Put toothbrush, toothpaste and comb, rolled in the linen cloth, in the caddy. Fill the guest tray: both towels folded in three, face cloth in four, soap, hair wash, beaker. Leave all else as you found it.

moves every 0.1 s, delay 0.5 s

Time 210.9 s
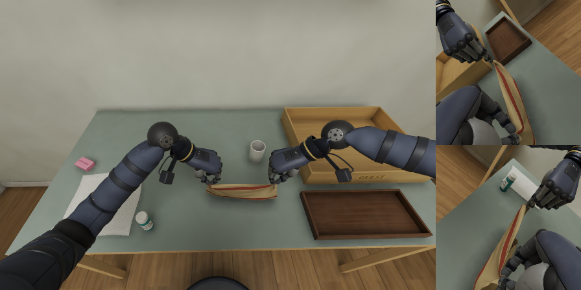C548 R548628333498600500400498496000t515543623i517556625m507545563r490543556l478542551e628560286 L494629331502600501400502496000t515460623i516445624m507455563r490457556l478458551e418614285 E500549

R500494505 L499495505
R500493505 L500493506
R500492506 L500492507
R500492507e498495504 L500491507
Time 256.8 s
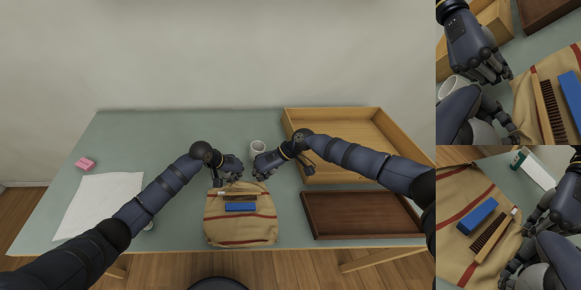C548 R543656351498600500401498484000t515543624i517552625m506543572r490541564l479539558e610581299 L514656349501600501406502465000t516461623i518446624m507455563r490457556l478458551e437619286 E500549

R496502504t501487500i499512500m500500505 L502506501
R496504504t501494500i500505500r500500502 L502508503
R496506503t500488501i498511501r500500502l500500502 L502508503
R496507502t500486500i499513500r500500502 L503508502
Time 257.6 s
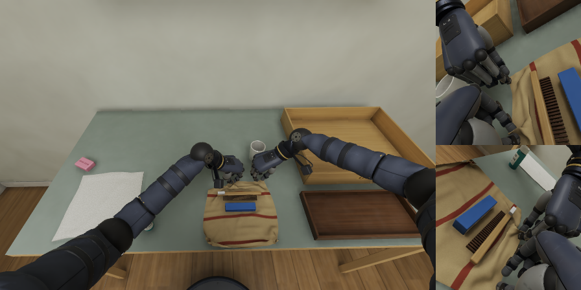C548 R541657353498600499401498484002t515534624i516560625m506543574r490540564l479539558e608582300 L515659350501600501406502465000t516461623i518446624m507455563r490457556l478458551e439619286 E500549

L500501500
hold
hold
hold
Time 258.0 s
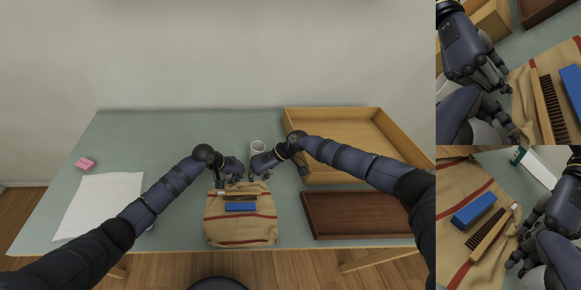C548 R540661354498600499401498484021t515522624i515571625m506543574r490540566l479539560e606584301 L516662351502600501406502465000t516461623i518446624m507455563r490457556l478458551e440619286 E500549

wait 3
R500502499
R500503499
R500504499
R500505499
R499505499
R500504499
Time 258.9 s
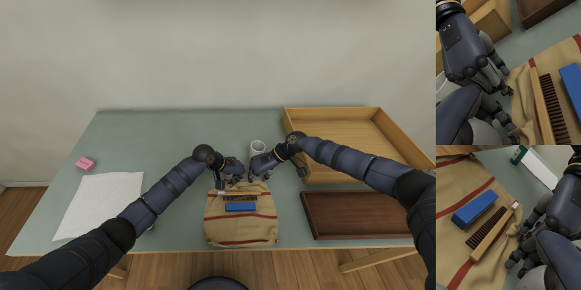C548 R540661354498600500401498484021t515522624i515571625m506543574r490540566l479539560e606585301 L516662351501600501406502465000t516461623i518446624m507455563r490457556l478458551e440619286 E500549

R500504499
hold
Rt500501501
Rt500502501
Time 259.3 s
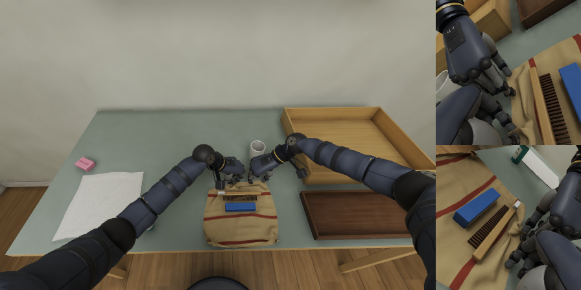C548 R540663354498600500401498484021t515521624i515571625m506543574r490540566l479539560e605585301 L516662351501600501406502465000t516461623i518446624m507455563r490457556l478458551e440619286 E500549

Rt500503500i500498500
Rt501508499i501493499l500500499
Rt501515497i501486497m500500497r500500497l500500497
Rt502517496i502485496l501500497
Rt501514497i501488497m500500497r500500497
Rt500505499i500496499m500500497r500500497l501501498
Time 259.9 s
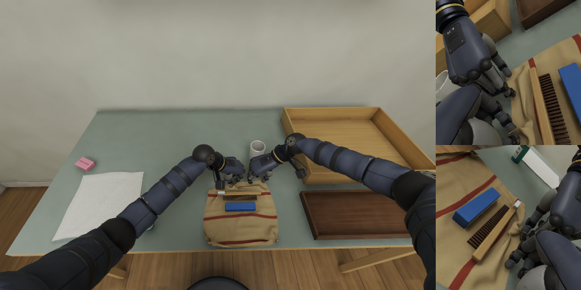C548 R540663354499600500401499484022t515521625i515571625m506543574r490540566l479539560e605585301 L516662351501600501406502465000t516461623i518446624m507455563r490457556l478458551e440619287 E500549

Rt499498501i499502501m500500497l501501498
Rt499496502i499504502m500500497r500500497l500500498
Rt499495502r500500499
R500501500t499493502i499505502m500500502r500500502l500499502
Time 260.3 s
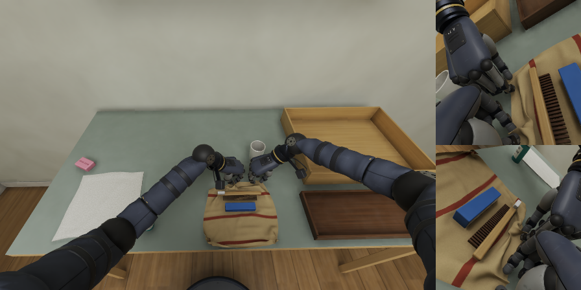C548 R540663353499600500401499484000t516536621i517557622m507543571r490540563l479539557e605586301 L516662351501600501406502465000t516461623i518446624m507455563r490457556l478458551e440619286 E500549

R500502500t499493502i499506502r500499503l500499503
R500502499t499493502i499506502r500500505l500500505
R500502499t500498501i500502500m499500505
Rt501505499i501495498m500500502r499501501l500501500
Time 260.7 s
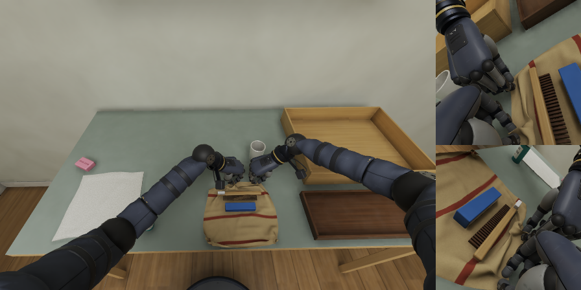C548 R540663353498600500401498484000t516538622i516557623m507543568r490540560l479540554e605586301 L516662351501600501406502465000t516461623i518446624m507455563r490457556l478458551e440619286 E500549

Rt501511497i501489496m500500498r500500497l501500497
Rt502514496i502487496m500500497r500500497l501500497
R499502499t501512496i502489496m500500497r500500497l501500497
Rm500500497r500500497 L500500500
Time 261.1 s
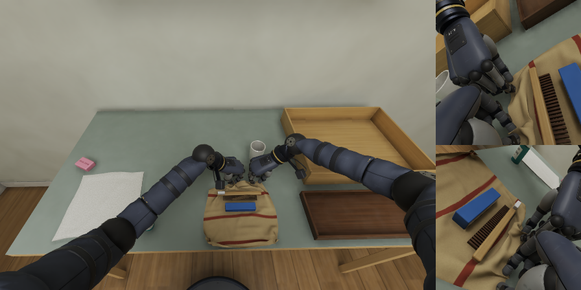C548 R540663353498600500401498484004t515533623i516561625m507543570r491540564l479539558e605586301 L516662351501600501406502465000t516461623i518446624m507455563r490457556l478458551e440619286 E500549

Rt501511496i502490496m500500497l500500498
R499502500m500500497r500500497l500500498
Ri501492497m500500497l500501498
R499501500t501509497i501491497m500500497r500501498l500501498
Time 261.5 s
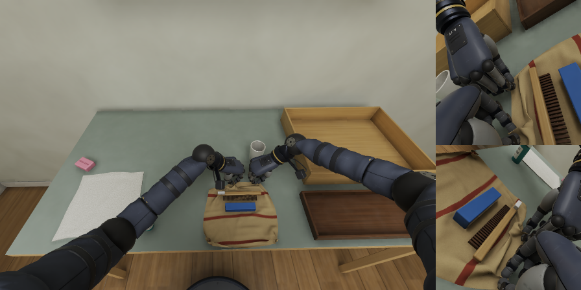C548 R540663353498600500401498484000t516541621i517554622m506543570r490540562l479539556e605586301 L516662351501600501406502465000t516461623i518446624m507455563r490457556l478458551e440619286 E500549

Rm500501498r500501498
Rt502511496i502490496l500501499
Ri502489496m500501499r499501499l500501499
Rt502512496
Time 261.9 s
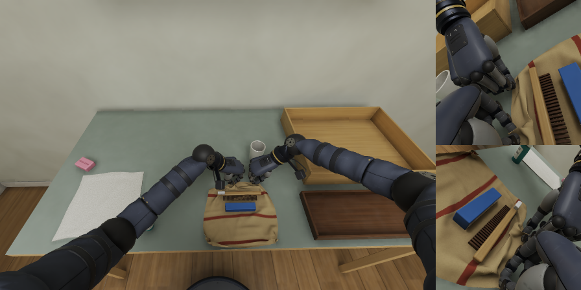C548 R539663353498600500401498484000t515543621i518552622m507543566r491540559l479540554e605586301 L516662351501600501406502465000t516461623i518446624m507455563r490457556l478458551e440619286 E500549

Rr499501499l500501499
R500502500i501488495r500501499
Rt502513495r500502499
R500502500
R500500500
R500498500500499500500 L500500501
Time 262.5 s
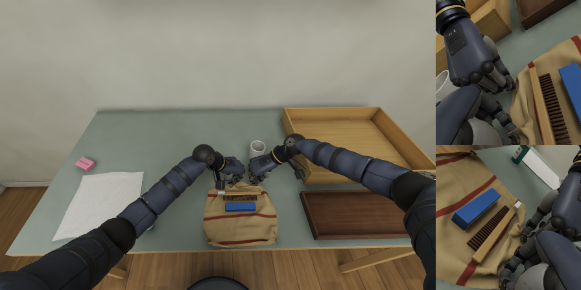C548 R539663353498600500401498484000t515542622i518552623m507545563r490542556l478542551e605586301 L516662351501600501406502465000t516461623i518446624m507455563r490457556l478458551e440619286 E500549

R501496500500497500500t502509497i502492497m500500502r500499502l500499501 L499499501
R501493500500496500500t501498500i500502500m500500504r500499504l501498505 L499498501
R501493500500494500500t501490502i499509502m500499510r500496507l501497506 L498498500
R502494500500491500500t500490502i498509502r500498508l501498506 L498498500
R502495500500488500500t500490502i498509502r500499505l500499504
R502496500500486500500i499505500m499500502r500501503 L499499501
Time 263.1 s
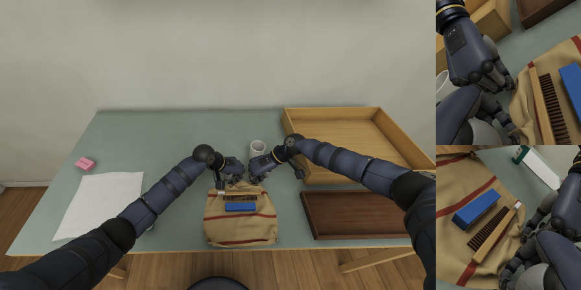C548 R539663353498600500401498483000t514542622i517552623m507545563r490543556l478542551e605585301 L516662351501600501406502465000t516461623i518446624m507455563r490457556l478458551e440619286 E500549

R502496499500484500500t500495500i499505500m499500501l500500502e490495510 L498499501
R503496499500484500500t500498500i500502500m500500501r500500501
R503497499500485499500t500495500i500505500 L499499500
R503498498500486499500t500497500i500503500 L499499500
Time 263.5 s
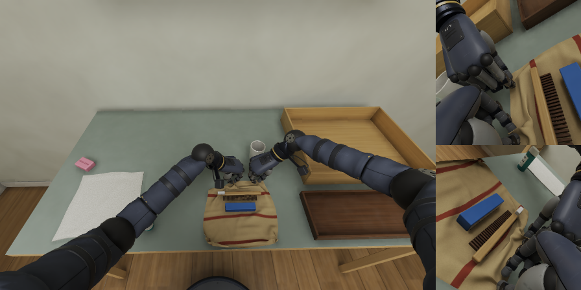C548 R540660353498600499404498472004t515534624i516560625m507543572r490540564l479539558e603585303 L515661352502600501406502465000t516461623i518446624m507455563r490457556l478458551e439619287 E500549

R503498498500487500500t500495500i499505500
R504499499499489500500 L499499500
R502500499499491500500t500497500i500503500
R501500499500494500500 L499500501
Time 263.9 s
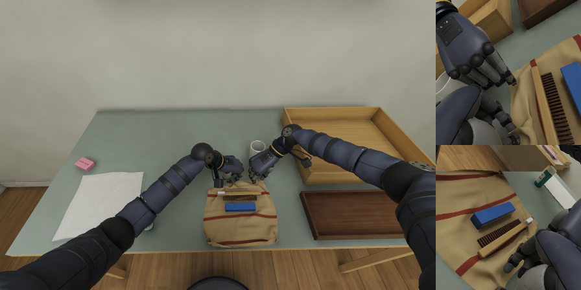C548 R541659353498600499413498451011t515529624i515565626m506544574r490540566l478539560e599583306 L515661352502600501406502465000t516461623i518446624m507455563r490457556l478458551e439619287 E500549

hold
L500500500
hold
hold
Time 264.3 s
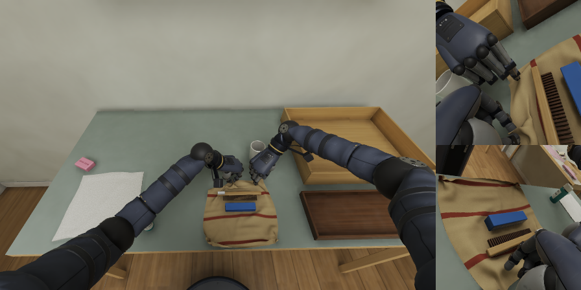C548 R542658352499600499422498437018t515524624i515570625m507544574r490540566l478539560e596583308 L515661352501600501406502465000t516461623i518446624m507455563r490457556l478458551e439618287 E500549

R499501501500502499500
R498502501500504499500
R497503501500506499500
R496503502501509499500
R495504502501512499500
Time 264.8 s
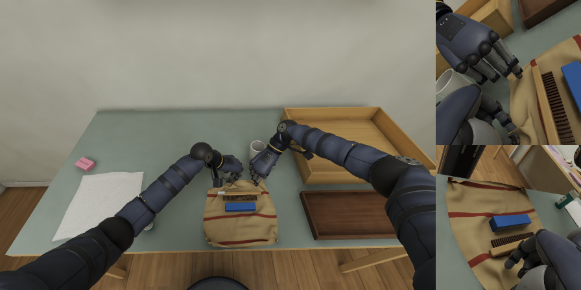C548 R542658352499600499426498433020t515523624i515571625m507544574r490540566l478539560e595583309 L514661352501600501406502465000t516461623i518446624m507455563r490457556l478458551e439618287 E500549

R495504501501513499500
R496505501501514499500e509499495
R497505501501513499500
R499505501501508500500
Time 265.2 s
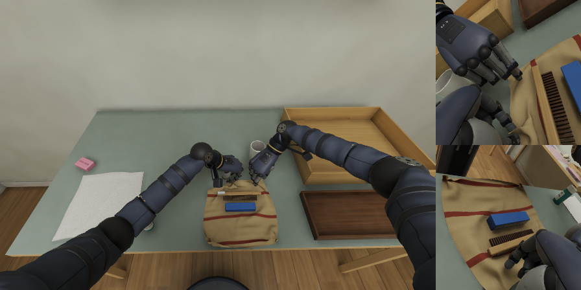C548 R542659352500600499422499437020t515523624i515571625m507544574r490540566l478539560e596583309 L514661352501600501406502465000t516461623i518446624m507455563r490457556l478458551e439618287 E500549

R500505500
R500505499
R499504499
R499504499
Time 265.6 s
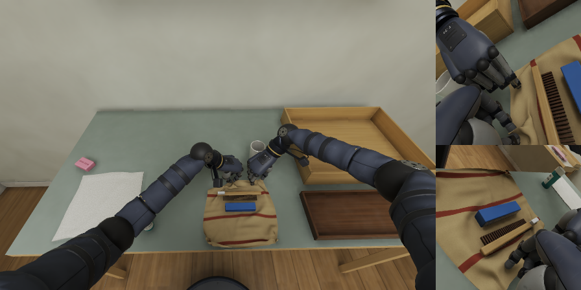C548 R540661353502600500412501453020t515523624i515571625m507544574r490540566l478539560e598584307 L514661352501600501406502465000t516461623i518446624m507455563r490457556l478458551e439618287 E500549

hold
hold
R501504500
Ri499503501
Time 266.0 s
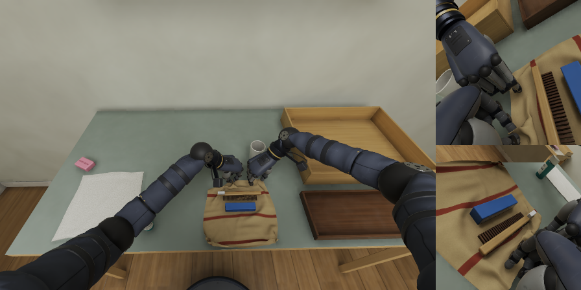C548 R540663353501600501409502459020t515523624i515571625m507544574r490540566l478539560e599585306 L514660352501600501406502465000t516461623i518446624m507455563r490457556l478458551e439618287 E500549

hold
Rt500501500i499502501
Rt501507499i500496499m500500499r500500499l501500499
Rt501513498i501490498m500500497r500500497l501500497
Rt501513497i501489497
Rt500507498i501492498m500500497r500500497l501500497
Rt500501500i500498500m500500497r500500497l501500497
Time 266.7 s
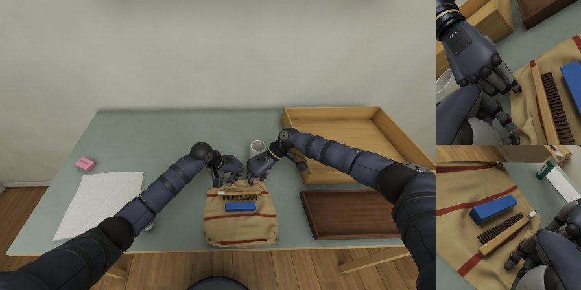C548 R539663353501600501409501459019t515523624i515569625m507544574r490540566l478539560e599585306 L514660352501600501406502465000t516461623i518446624m507455563r490457556l478458551e439618287 E500549

Rt500498501i500501501l500500498
Rt500496501i500502501m500500499r500500499l500501500
Rt499494502i499506502m499500505r500500505l500500504
Rt500500501i500501501r500500504
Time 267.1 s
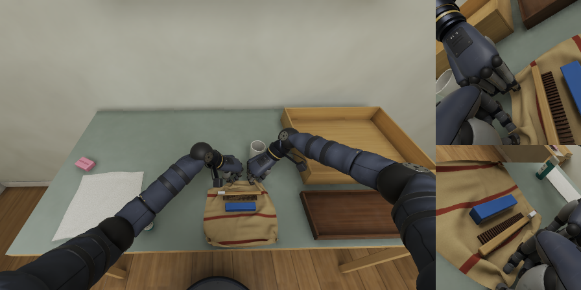C548 R539663353501600501409501459002t516535622i516561623m507544571r490540563l479539557e599585306 L514660352502600501406502465000t516460623i518446624m507455563r490457556l478458551e439618287 E500549

Rt500506499i500497499m500500501r500501501l500500501
Rt501513496i501489497m500500497r500500497l500500497
R501504500t501515495i502486495
Rt501512496i502487496m500500497r500500497l501501498
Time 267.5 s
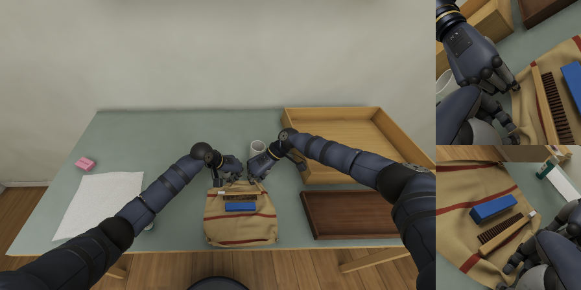C548 R539663353501600501409501459005t515533623i516561624m507543570r490540562l479539556e599585306 L514660352502600501406502465000t516460623i518446624m507455563r490457556l478458551e439618287 E500549

Rm500500497r500500497l501501498 Lt501485494
Rt501509497i502489497m500500497l501501498
Rt501510496i502488496m500500497r500500497l500500498
Rt501511496m500500497l500500498
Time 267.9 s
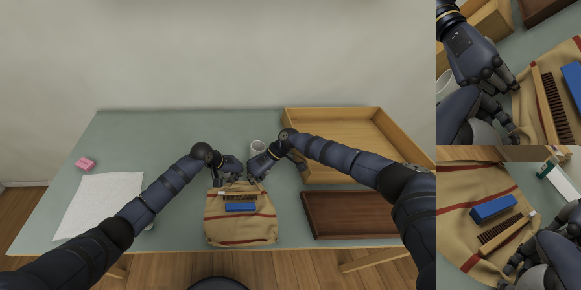C548 R539663353501600501409501459000t516541621i516557623m506543570r490540562l479539556e599585306 L515660352502600501406502465000t516460623i518446624m507455563r490457556l478458551e439618287 E500549

Ri502487495m500500497r499501498
Rm500501498l500501498
R502503500t501512496m500501498r500501499
Rr500501499
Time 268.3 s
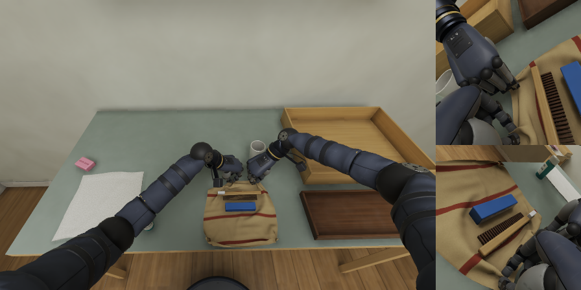C548 R539663353501600501409501459000t515542622i517556623m506544567r491540559l479540554e599585306 L515660352502600501406502465000t516460623i518446624m507455563r490457556l478458551e439618287 E500549

Rm500501499r500501499l500501499
Rt502512495r500501499
Ri503486495r500502499
hold
hold
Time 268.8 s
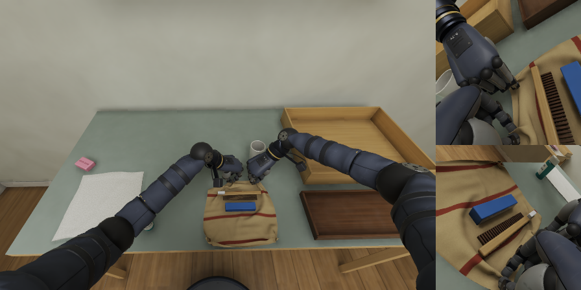C548 R539663353501600501409501459000t515542622i516556623m506545563r490542556l478541551e599585306 L514660352502600501406502465000t516460623i518446624m507455563r490457556l478458551e439618287 E500549

Rt501513495i501486494
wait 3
R501501501 L500500500
R501499500 L500499500
R500495500 L500498499
R500490499 L500496498
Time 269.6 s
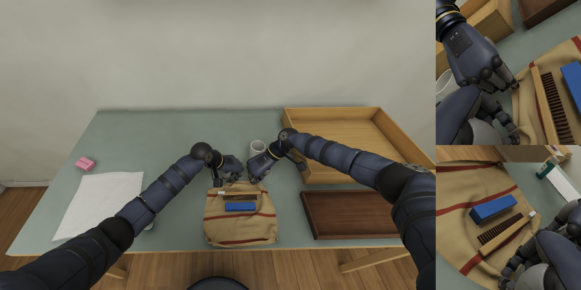C548 R539663353501600501409501459000t515542622i516556624m506545563r490543556l478542550e599585306 L514660352502600501406502465000t516460623i518446624m507455563r490457556l478458551e439618287 E500549

R499487498 L500494497
R499487497 L501493497
R500488497 L501492496
R500490497 L500492496
R499492497 L500494496
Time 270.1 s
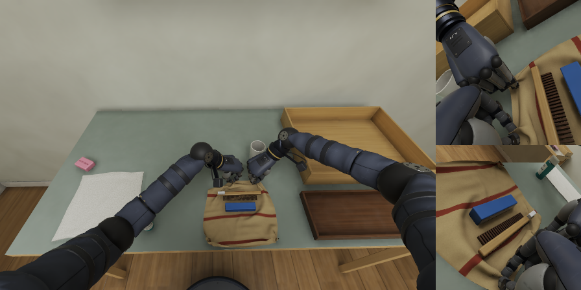C548 R539661353502600501409502459000t515542622i516556624m506545563r490543556l478542550e600584305 L514660352501600501406502465000t516460623i518446624m507455563r490457556l478458551e438618286 E500549

R499495497 L500495497
R500498498
hold
hold
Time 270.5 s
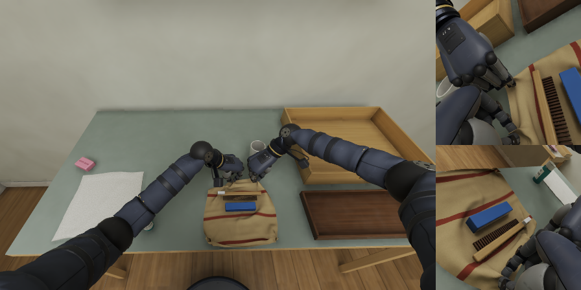C548 R539657352502600501409502459000t515542622i516556624m506545563r490543556l478542550e602582305 L515657351501600501406502465000t516460623i518446624m507455563r490457556l478458551e438618287 E500549

hold
hold
hold
hold
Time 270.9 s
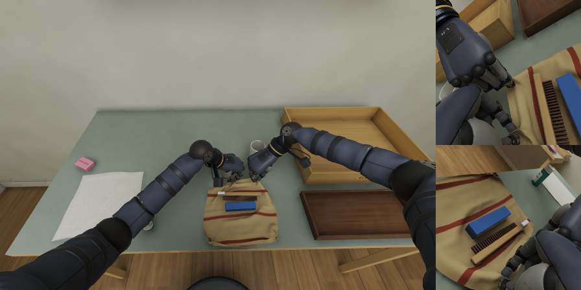C548 R539654351502600501409502459000t515542622i516556624m506545563r490543556l478542550e603581305 L515655349502600501406502465000t516460623i518446624m507455563r490457556l478458551e438619286 E500549

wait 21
R500498498500501500500 L500498499
R500497496 L500496497
R501496494500503500500 L500493495
R501495492500504500500 L500491494
R501493490499505501500 L500490492
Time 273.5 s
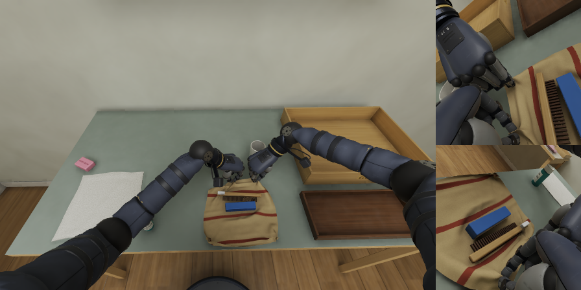C548 R539655351502600501409502459000t515542622i516556624m506545563r490543556l478542550e603581305 L515655349501600501406502465000t516460623i518446624m507455563r490457556l478458551e438619286 E500549

R500492489499505501500 L500489490
R500492488500506501500e513492492 L500489489
R500492487500505501500 L501490488
R501493487500504500500 L500490486
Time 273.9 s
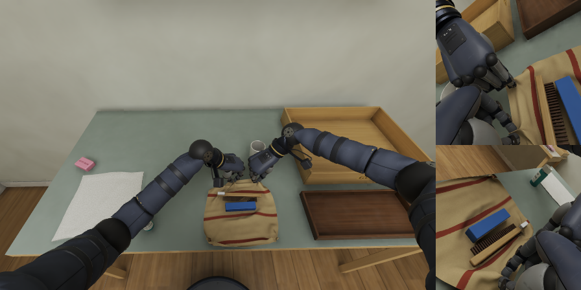C548 R539653348502600501407502463000t515542622i516556624m506545563r490543556l478542550e606580303 L515652348502600501406502465000t516460623i518446624m507455563r490457556l478458551e437619286 E500549

R501494487500504500500 L500491486
R500494487500504500500 L500492486
R500494487499504500500 L501493486
R501495489499503500500 L500495487
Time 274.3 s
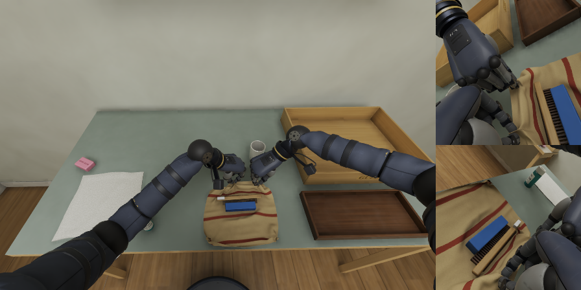C548 R539650344500600500405500470000t515542622i516556624m506545563r490543556l478542550e611579300 L515649344501600501406502465000t516460623i518446624m507455563r490457556l478458551e436619285 E500549

R501496490500502500500 L500496489
R500497493500502500500 L500497492
R499497496 L500498495
L499499497
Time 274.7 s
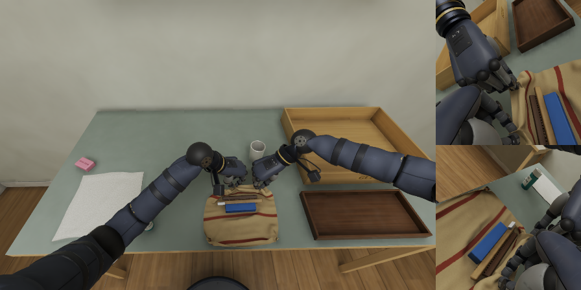C548 R540647338500600500403500476000t515542622i516556624m506545563r490543556l478542550e616576295 L515644337502600501406502465000t516460623i518446624m507455563r490457556l478458551e434621282 E500549

hold
hold
hold
hold
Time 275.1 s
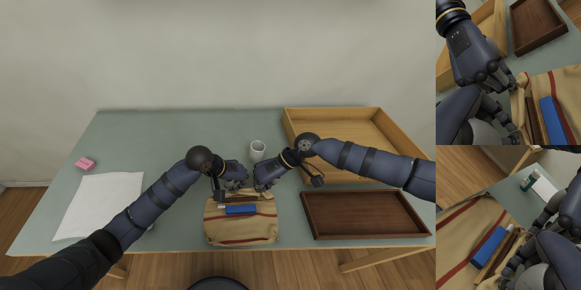C548 R540646335500600500402500479000t515542622i516556624m506545563r490543556l478542550e619575293 L515643333502600501406502465000t516460623i518446624m507455563r490457556l478458551e433622280 E500549

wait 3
R500500498 L500500498
R500500495500501500500 L500500495
R500501493 L500501492
R500502491500502500500 L501501490
R500502490 L500502488
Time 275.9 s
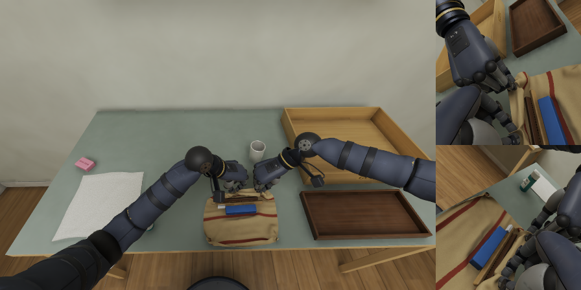C548 R540645335500600499402500479000t515542622i516556624m506545563r490543556l478542550e619575293 L515643333501600501406502465000t516460623i518446624m507455563r490457556l478458551e433622280 E500549

R500503489500502500500 L499503487
R501504489500503500500 L499504487
R501504488500503500500 L500504487
R501506488500502500500 L500506487
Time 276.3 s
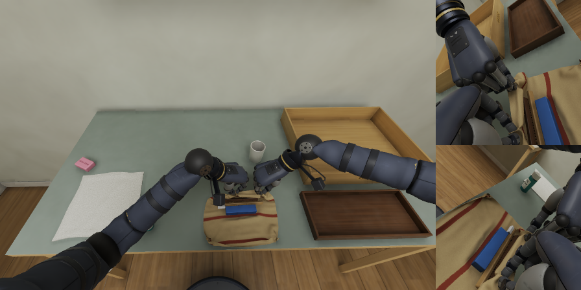C548 R540646332500600499402500480000t515542622i516556624m506545563r490543556l478542550e620575292 L516643330502600501406502465000t516460623i518446624m507455563r490457556l478458551e433623278 E500549

R500507489500502500500 L500508489
R500508490500502500500i503485494 L500511489
R500509490500502500500 L500511490
R500510491500502500500 L501512491
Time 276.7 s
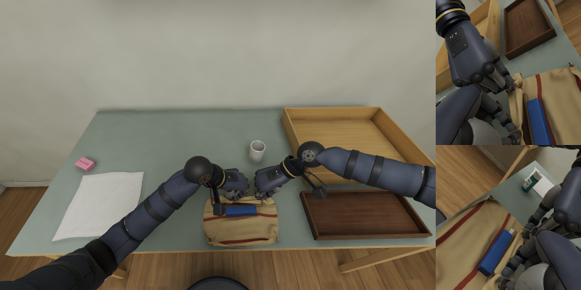C548 R540647328500600500401500484000t515542622i516556624m506545563r490543556l478542550e622575290 L516645325502600501406502465000t516460623i518446624m507455563r490457556l478458551e432624275 E500549

R500510493500502500500 L501512492
R500510494e502500498 L500513493
R500510494 L500514495e495502494
R500510496 L500514496
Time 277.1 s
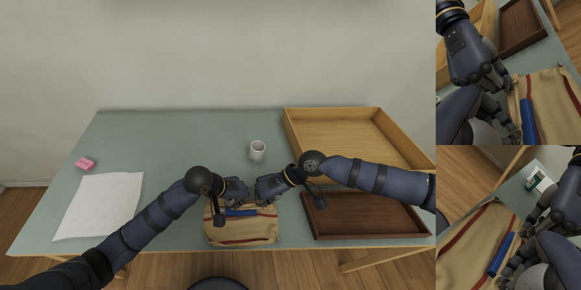C548 R540651323500600499401500487000t516542622i517556624m506545563r490543556l478542550e624576286 L516649320501600501406502465000t516460623i518446624m507455563r490457556l478458551e431626270 E500549

R500511497 L500514497
R500510498 L500513498
R500508499 L500511500
R500507500 L498512500
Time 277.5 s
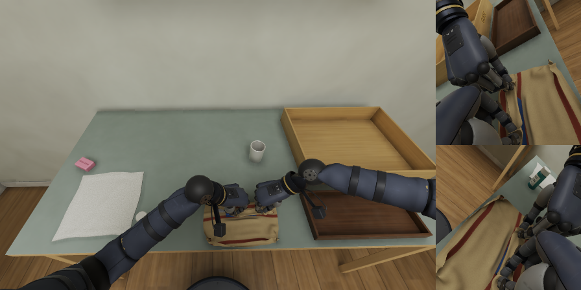C548 R540655320500600500401500489000t516542622i518555624m506545563r490543556l478542550e624577285 L516655317501600501406502465000t516460623i518446624m507455563r490457556l478458551e429627267 E500549

R500506502500501500500 L498513500
Lt501487495i501512495
Lt501485494i501514494
hold
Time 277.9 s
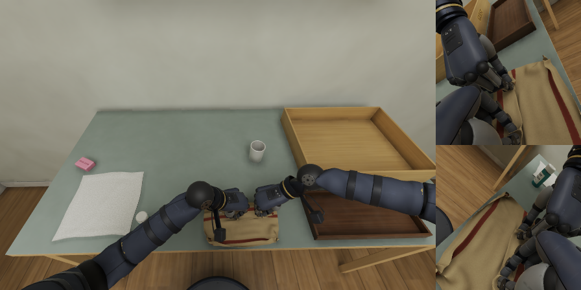C548 R540659319500600500401500489000t516542622i518555624m506545563r490543556l478542550e623579286 L517659317502600502406503465000t516461623i518447624m507455563r490457556l478458551e429628266 E500549

hold
Lt502484494
hold
hold
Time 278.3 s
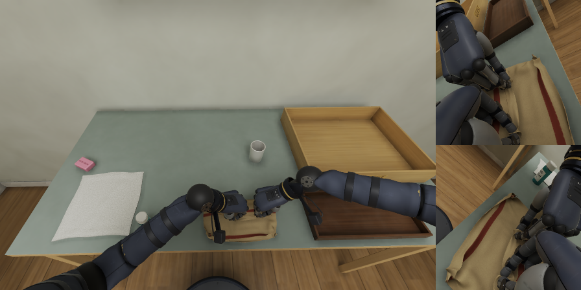C548 R540661319500600499401500490000t516542622i518555624m506545563r490543556l478542550e623579285 L516662316501600501406502465000t516461623i517447624m507455563r490457556l478458551e429628264 E500549

Li503515494
Ri501486494l500500501 Lt502485494i503514494
Rt500507498i500491497m500500502r499499502l501499503 Lt501491497i501508497m499501503r500501502l501501502
Rt499497501i499500500m500499505r500497505 Lt499500500i498499500m499501506r500501503l501503504
